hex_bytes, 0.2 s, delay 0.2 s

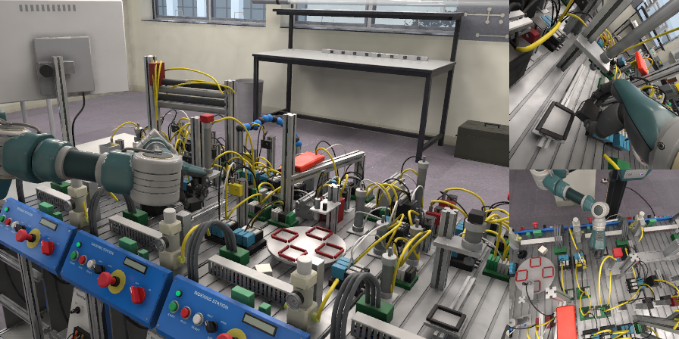R -174 556 1283, 15 99 -4, 64 -7 77, 33, tips 15 23 124, 24 72 126, 6 70 125, -10 41 57, -22 41 51. Camera 1469, 0 34 94, 100 -1 0

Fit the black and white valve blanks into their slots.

8C77798337DA8276B1D03800800800800800800800800800800800800800800800
